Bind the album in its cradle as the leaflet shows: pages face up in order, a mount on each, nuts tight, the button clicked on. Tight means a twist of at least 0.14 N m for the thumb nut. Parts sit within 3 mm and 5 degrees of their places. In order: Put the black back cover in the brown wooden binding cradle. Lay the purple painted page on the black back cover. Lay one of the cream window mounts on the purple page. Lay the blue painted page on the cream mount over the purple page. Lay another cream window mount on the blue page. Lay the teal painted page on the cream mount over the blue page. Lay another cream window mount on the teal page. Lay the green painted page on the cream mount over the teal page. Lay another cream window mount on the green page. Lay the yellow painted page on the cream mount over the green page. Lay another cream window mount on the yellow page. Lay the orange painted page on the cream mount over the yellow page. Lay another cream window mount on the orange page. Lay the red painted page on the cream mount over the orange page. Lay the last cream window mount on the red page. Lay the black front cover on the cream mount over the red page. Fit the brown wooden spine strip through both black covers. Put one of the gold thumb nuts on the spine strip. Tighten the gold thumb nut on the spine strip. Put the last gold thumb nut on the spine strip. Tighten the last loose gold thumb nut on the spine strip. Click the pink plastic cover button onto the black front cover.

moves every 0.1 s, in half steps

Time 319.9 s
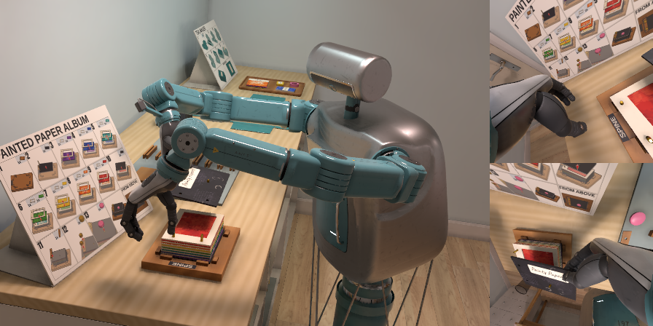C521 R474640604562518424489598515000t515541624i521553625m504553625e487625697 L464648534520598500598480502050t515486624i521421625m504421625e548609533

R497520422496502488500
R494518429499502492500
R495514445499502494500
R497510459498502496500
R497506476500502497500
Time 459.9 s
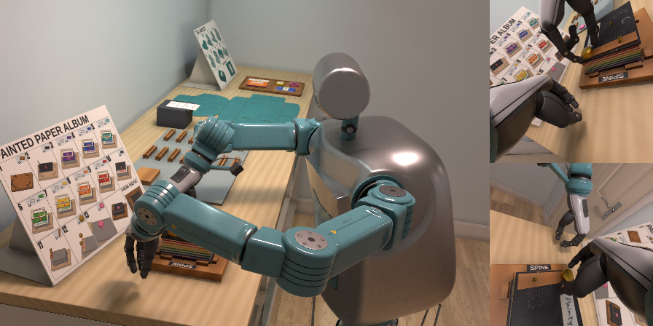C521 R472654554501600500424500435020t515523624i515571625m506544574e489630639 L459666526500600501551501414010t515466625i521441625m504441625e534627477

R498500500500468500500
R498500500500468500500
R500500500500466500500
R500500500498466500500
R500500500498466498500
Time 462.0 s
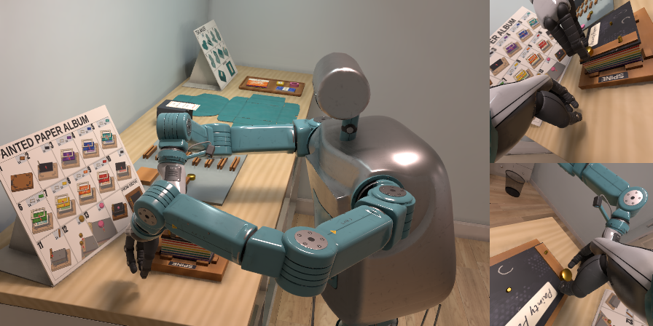C521 R472654554501600500504500400020t515523624i515571625m506544574e488633641 L459666526500600501551501414010t515466625i521441625m504441625e534627477

R502502504
R500502504
R500502504
R500504502
hold
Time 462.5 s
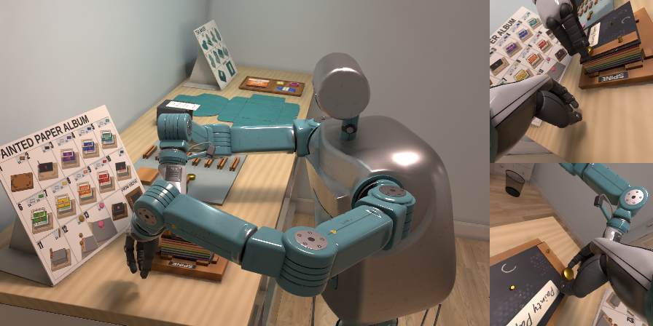C521 R472655555501600500504500400020t515523624i515571625m506544574e488634642 L459666526500600501551501414010t515466625i521441625m504441625e534627477

hold
hold
hold
R500502500
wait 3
Rt501503501i500496500
hold
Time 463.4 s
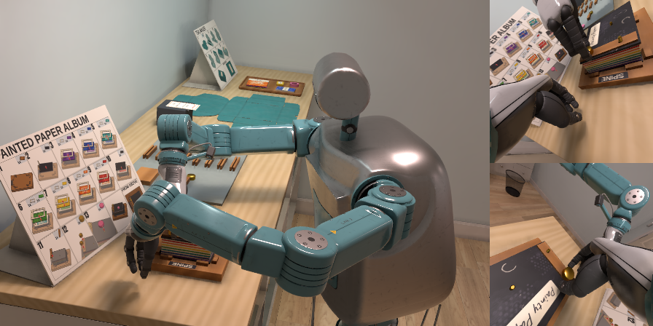C521 R472655554501600500504500400019t515523624i515571625m506544574e488634642 L459666526500600501551501414010t515466625i521441625m504441625e534627477

hold
Rt500505500i500496500
Rt500505500i500496500
Rt500505500i500501500
R500500500t500504500
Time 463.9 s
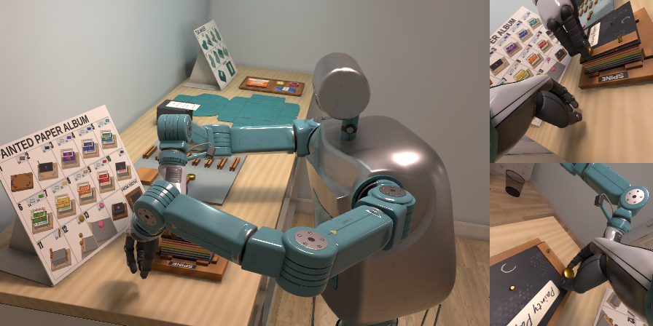C521 R472655554501600500504500400011t516530625i515568626m506544574e488634642 L459666526500600501551501414010t515466625i521441625m504441625e534627477

Rt500504500
Rt500505499i500494499
Rt501516494i502482495m500500497
Rt503527489i504472490
Rt503526489m500500497
Rt503527489i504473490m500500497
Rt503527488m500500497
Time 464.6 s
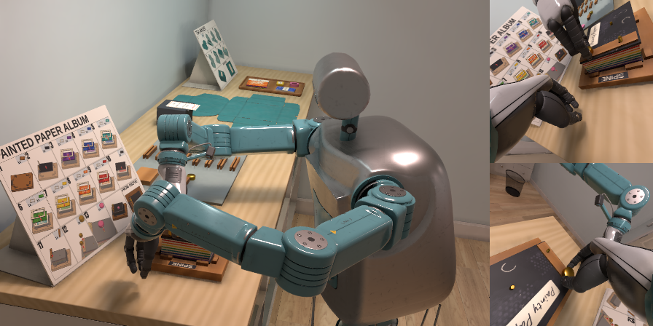C521 R472655554501600500504500400007t515533624i516566625m507544571e488634642 L459666526500600501551501414010t515466625i521441625m504441625e534627477

Rt503528488i503472489m500500497
Ri503472488m500500497
Rt503529487i500470487m500500497
Rm500500497
Rt505529487m500500497
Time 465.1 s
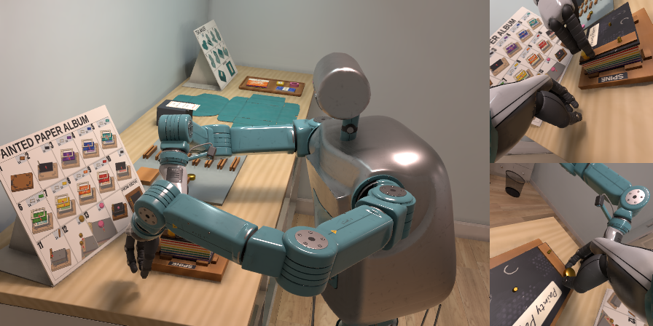C521 R473655555501600500504500400005t513534624i521564625m507544566e488635642 L460666526500600501551501414010t515466625i521441625m504441625e534627477

Rt509529487m500500497
hold
hold
R494500500502504502500
R494500502502508500500t499522490m500501499
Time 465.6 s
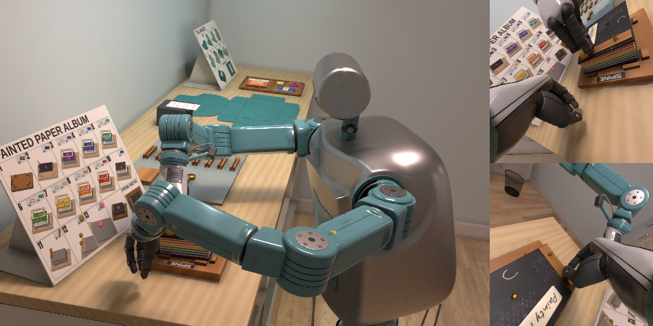C521 R473655554501600500503500400000t523551618i519553622m507544563e488634641 L460666526500600501551501414010t515466625i521441625m504441625e534627477

R494500504502510500500t496512495i502481491
R494500504500510500500
R496500504500510502500t493488506i497511503m500499512
R496502504500510502500t493490506
R494502502500512500500t493491506
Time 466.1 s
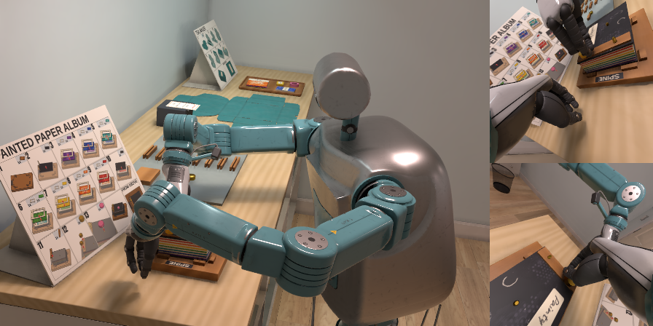C521 R473655554501600499494499400000t521549621i516562625m507543573e488634643 L460666526500600501551501414010t515466625i521441625m504441625e534627477

R492502504502512500500t493493504
R492504506502510500500t495498500i501493498m499500500
R498500500500500500500t496510494i503480493m500500497
Rt498519488i505471487
R498500500t499520488i505474488m500500497
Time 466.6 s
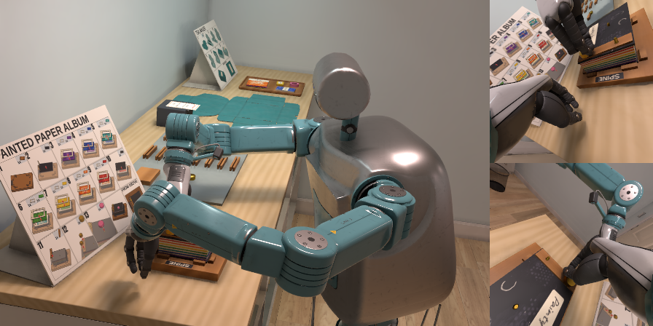C521 R473654554501600499491499400000t521551620i516557623m507544572e488634643 L459666526500600501551501414010t515466625i521441625m504441625e534627477

Rt498519489m500500497
Rm500500497
Rm500500497
R498498500t493488505i499506502m500499500
R500496500t494491504i500502501m500500505
R500490500500498500500t495503499i502491497m500500504
R498488502500496500500t497512493i504480491m500501500
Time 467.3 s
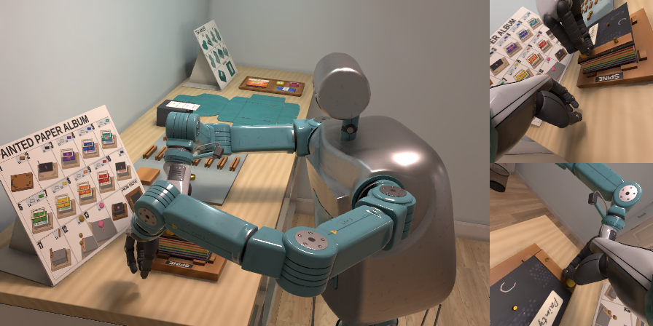C521 R473653553501600500492500400000t520548622i516559625m507543572e488633642 L460666526500600501551501414010t515466625i521441625m504441625e534627477

R494484502500492500500t497509495i502483494m500500498
R492482502500486500500t495499499i500493498m499500500
R494484502500484500500t495486502i498504501m500500502
R496488502500488500500t496488503i500503502m500500503
R498490502500490500500t497485502i499508501
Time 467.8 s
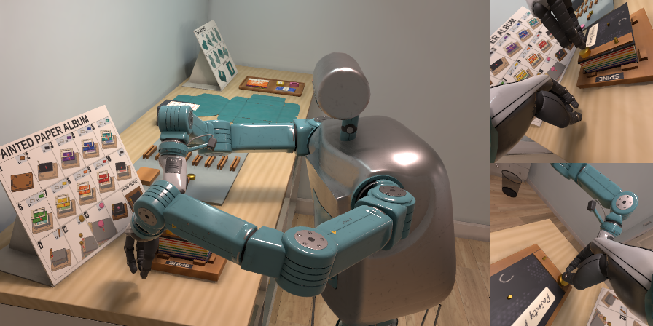C521 R472649554501600500502500400000t516539623i516558625m506544572e488631640 L459666526500600501551501414010t515466625i521441625m504441625e534627477

R498492502502492502500m500500502
hold
hold
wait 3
Rt500498501i500504502m500500502
Rt499488503i500516503m499502516
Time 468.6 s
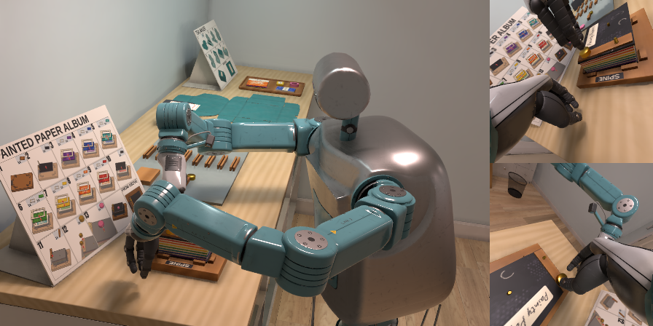C521 R472648554500600501506501400011t515529624i515565625m506544575e488630640 L459666526500600501551501414010t515466625i521441625m504441625e534627477

Rt500473502i502526502m498514536
Rt500465499i505531499m497548547
Rt501470496i508528496m498558535
Rm502542515
Ri504508498m503525501
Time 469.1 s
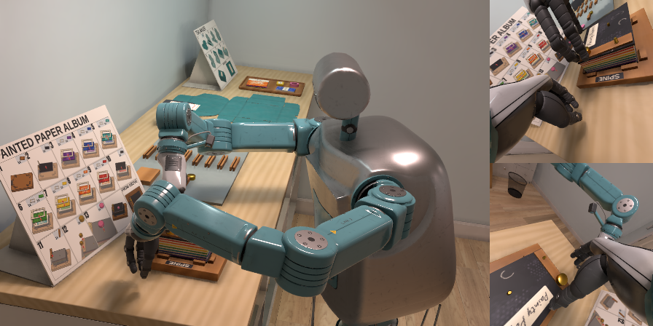C521 R472648554500600501506501400094t515491624i522604625m504596626e488630640 L459666526500600501551501414010t515466625i521441625m504441625e534627477

hold
hold
hold
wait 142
R498502502t500505502i500499501m500499500
R498504502t500508502i500493501m500493500
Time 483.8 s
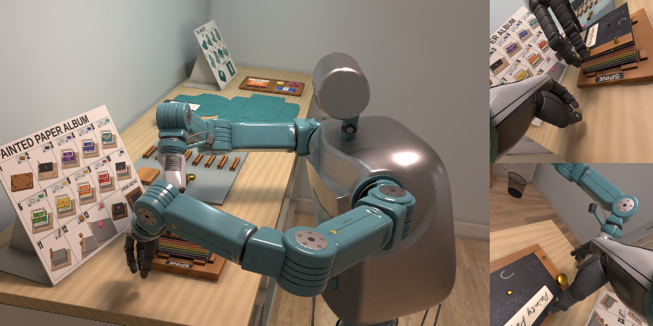C521 R471648555500600501506501400096t515489623i524605624m506606625e488630640 L459666526500600501551501414010t515466625i521441625m504441625e534627477

R498506502500498500500t500513501i500488501m500488500
R498506504t500513500i500486500m500488500
R496508504500498500500t500510500i500488500m500488500
R498510504t499510500i500488500m500488500
R498510502t500513500i500487500m500488500
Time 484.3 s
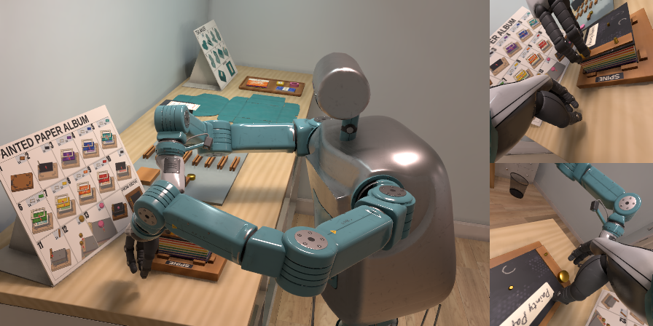C521 R471650556500600500507500400068t515506625i524587625m506589625e488632641 L459666526500600501551501414010t515466625i521441625m504441625e534627477

R498508502t500512500i500488500m500488500
R500508502t500510500i500494500m500488500
R500510500t500503500i500495500m500495500
R500510500t500502500i500496500m500495500
R500508500500498498500t500503500m500497500
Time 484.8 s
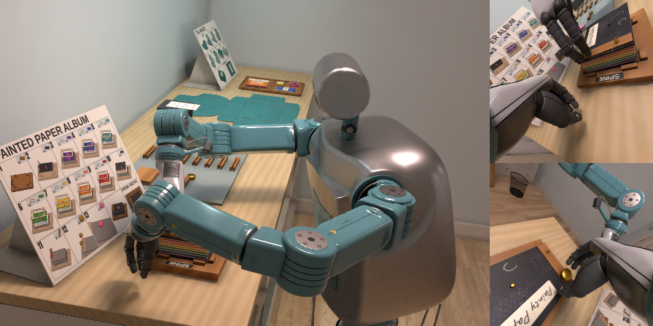C521 R471653556500600500507500400042t515518625i523574625m506575625e488633641 L459666526500600501551501414010t515466625i521441625m504441625e534627477

R500506502t500503499m500497499
R500504500500500500500t501513497i500494499m500493498
Rt500502500i500499500m500499500
Rt500508499i500496499m500496499
Rt499495501i500503500m500503501
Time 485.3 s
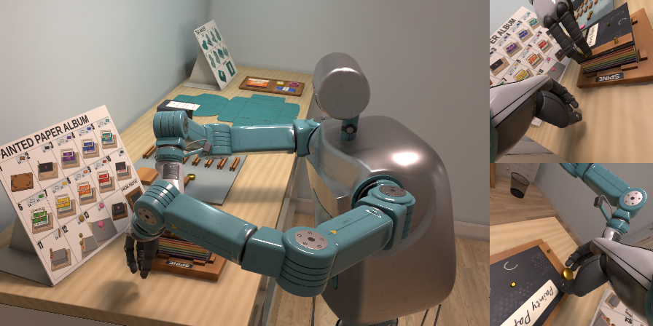C521 R471654556501600500507500400029t515526624i523569625m506570624e488634641 L459666526500600501551501414010t515466625i521441625m504441625e534627477

hold
Ri500503501
hold
hold
R500502500
hold
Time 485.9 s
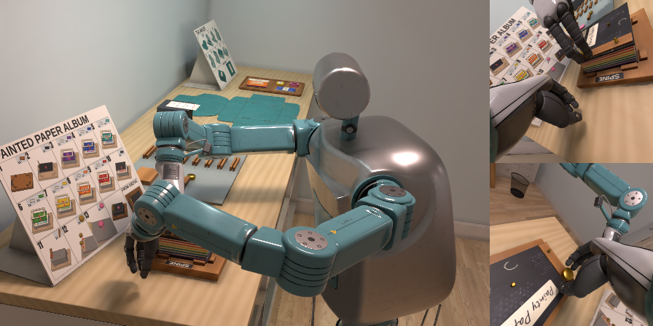C521 R471654556501600500508500400036t515522624i524572626m506573625e488634641 L459666526500600501551501414010t515466625i521441625m504441625e534627477

R500504498
R498504498
hold
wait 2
Rt500505500i500494500m500495500
hold
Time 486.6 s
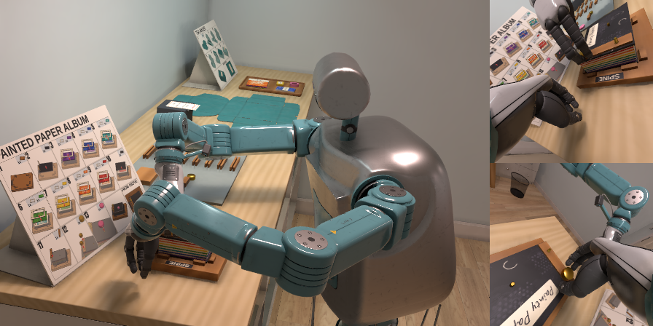C521 R470655556501600500508500400035t515522624i524571626m506572625e488634641 L459666526500600501551501414010t515466625i521441625m504441625e534627477

Ri500494500m500495500
Rt500504500i500494500m500495500
Ri500494500m500499500
R500500500t500503501i500499500
Rt500503500
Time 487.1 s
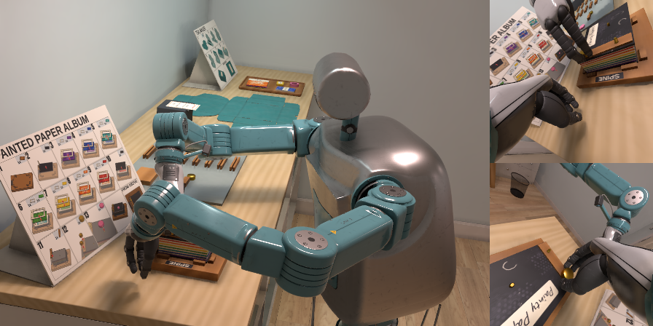C521 R471654555501600500508500400023t515528624i524564626m506567626e488634641 L459666526500600501551501414010t515466625i521441625m504441625e534627477

Rt500504500i500501499
Rt500506500
hold
Rt500503499i500497499m500498499
Rt501507497i499494499m500495498
Rt501512495i499492498m500493497
Rt501512496m500493498
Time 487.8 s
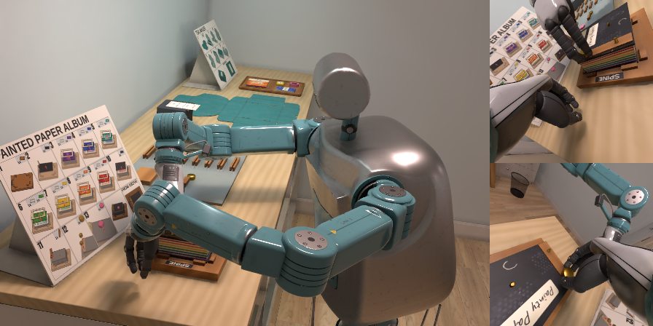C521 R471655555501600501508500400018t515532624i524564625m506567625e488634641 L459666526500600501551501414010t515466625i521441625m504441625e534627477

Ri499493498
hold
hold
Rt502519493i498490497m500491496
Rt503526490i498487496m499488495
Rt503526489m499487495
Ri497487495
hold
Ri497487496
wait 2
R500498500500502500500
R500498500500506500500
R500498500500508500500
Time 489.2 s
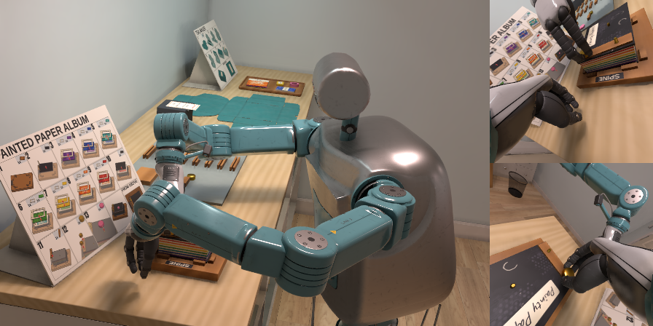C521 R471655556501600500506500400016t515533624i524563625m505566625e488635641 L459666526500600501551501414010t515466625i521441625m504441625e534627477

R500498500500508500500
R500498500500508500500
R500498500500508500500
R498498500500508500500
R498498500500506502500
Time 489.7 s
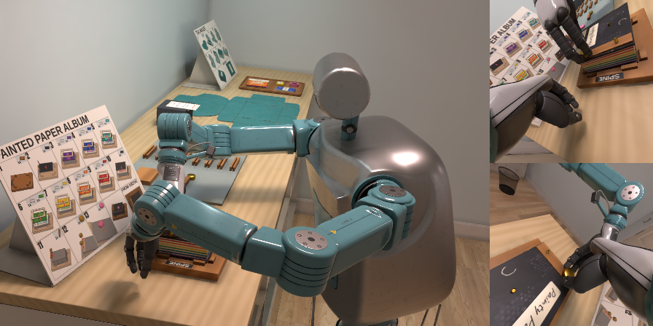C521 R471655556501600500499500400016t514533624i524563625m505566625e488635643 L459666526500600501551501414010t515466625i521441625m504441625e534627477

R498498500502508502500
R498498500502508500500
R498498500500508500500
R498498500500508500500
hold
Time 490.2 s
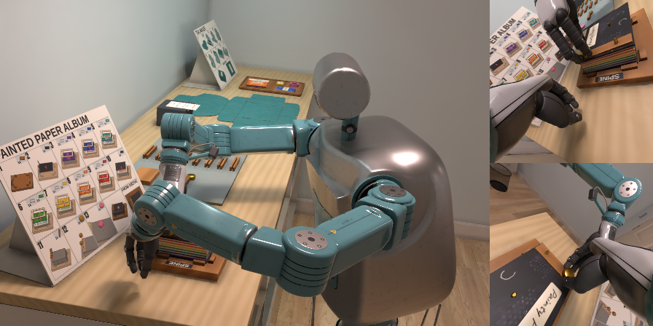C521 R471655555501600500492500400016t513533623i524562625m505566625e488635643 L459666526500600501551501414010t515466625i521441625m504441625e534627477

R498498500500504500500
R498498500500504500500
Rt507526490
R498498500500504500500
hold
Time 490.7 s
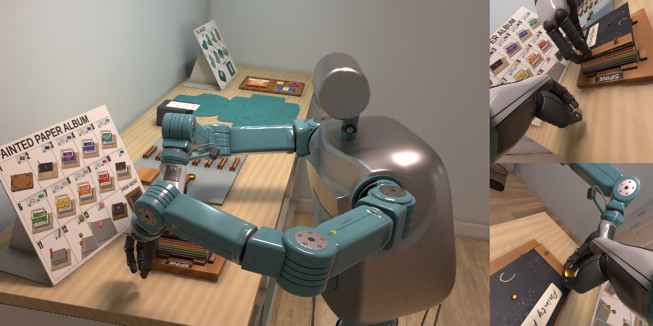C521 R471655555501600500490500400016t512533624i524562625m506566625e488635643 L459666526500600501551501414010t515466625i521441625m504441625e534627477

hold
R498498500500504502500
Rt508526489
R498498500500504500500
hold
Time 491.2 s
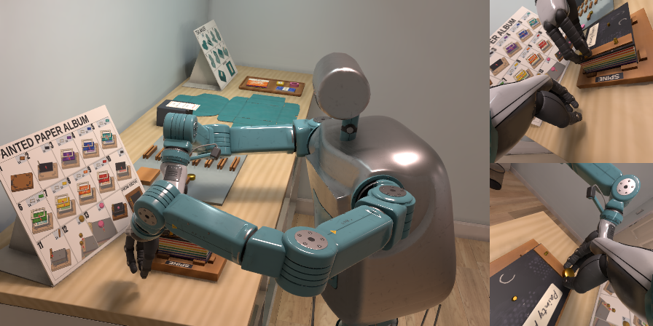C521 R471655555501600500488500401016t512533624i524562625m506566625e488635644 L459666526500600501551501414010t515466625i521441625m504441625e534627477

R498498500502504500500
Rt509526489
R498498500500504500500
hold
R498498500500504500500
